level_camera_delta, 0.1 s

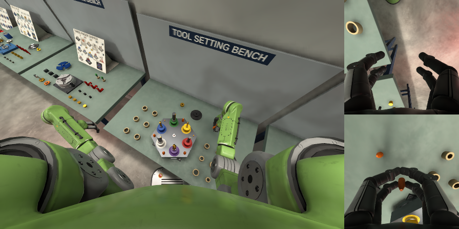R 324 766 330, 1 100 1, -15 1 -99, 0, tips 18 -7 143, 18 3 142, -18 13 145, -18 -14 146. L -534 710 260, 0 100 0, -71 0 -71, 71, tips 18 43 146, 18 -43 147, -18 -43 147, -18 43 147. Base. Head 0 60. Camera 871, 0 87 50, 100 0 0

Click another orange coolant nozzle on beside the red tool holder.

R446492488500494502500t500515492i500479488m500468482r500532482 L500500500500500500501i500500500m500500500r500500500 B500500500
